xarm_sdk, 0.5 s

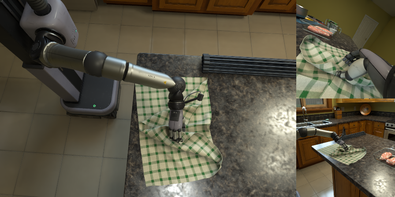R 643 -443 951, 34 -41 -85, -30 -90 32, 36, tips 12 15 105, 17 63 105, 3 64 105, -10 64 102. Camera 519 -581 1767, -2 32 -95, 100 7 0
arm.set_servo_cartesian([643.1, -442.8, 950.6, 159.3, -25.3, -9.3])
arm.set_gripper_position(375)
arm.move_thumb(12.5, 15.3, 104.5)
arm.move_index(17.3, 63.3, 105.0)
arm.move_middle(3.4, 63.6, 105.2)
arm.move_ring(-10.2, 63.8, 102.5)

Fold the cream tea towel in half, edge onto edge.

arm.set_servo_cartesian([642.6, -436.6, 943.2, 172.6, -17.8, -11.6])
arm.move_thumb(12.6, 15.1, 104.5)
arm.move_middle(3.4, 62.9, 105.2)
arm.move_ring(-10.1, 63.9, 102.5)
